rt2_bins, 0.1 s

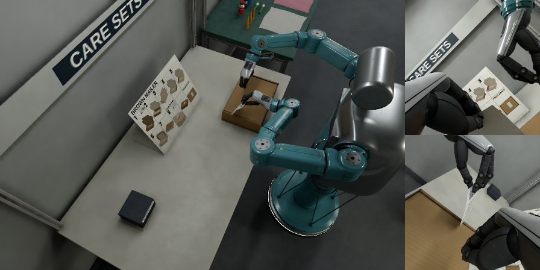R 586 -128 162, 1 7 -100, 14 99 7, 0, tips 15 44 123, 21 50 125, 6 48 124. L 534 3 200, 64 0 -77, -77 1 -64, 0, tips 14 -42 124, 21 -49 125, 4 -53 125. Base. Camera 374 836 1228, 22 -48 -85, -90 -43 0

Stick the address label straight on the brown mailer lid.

0 128 128 128 128 128 128 254 128 128 128 128 128 128 128 128 128 128 128 128 128 128 128 255 128 128 128 128 128 128 128 128 128 126 107 128
